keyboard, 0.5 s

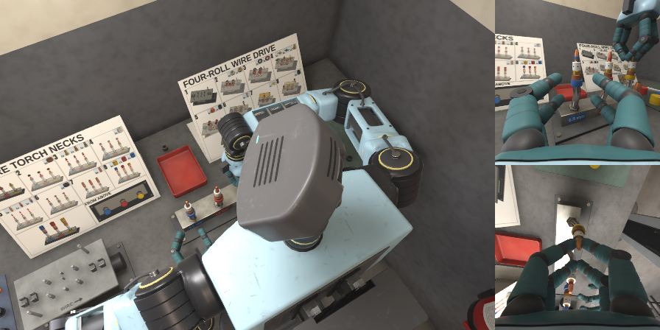R -42 903 483, 0 100 0, 63 0 -78, 4, tips 18 -8 130, 19 12 131, -19 5 130, -19 -6 130. L -173 959 336, -11 -22 97, 99 0 11, 42, tips 19 29 131, 19 -30 132, -19 -29 131, -19 29 131. Base. Camera 1079, -2 86 50, 100 2 0

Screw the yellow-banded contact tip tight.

R> a2 w11 e33 x4 L> x1
